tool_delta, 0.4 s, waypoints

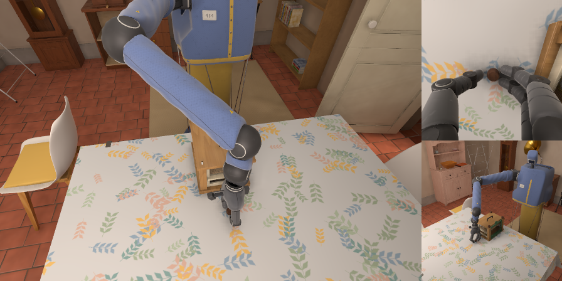R 72 761 357, 0 100 0, -17 0 99, 33, tips 0 -29 176, 15 27 178, -15 26 177. Base. Camera 785, 0 73 68, 100 0 0

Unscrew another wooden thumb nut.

R500500494500500500504t500498500i500502500m500503501 B500500500
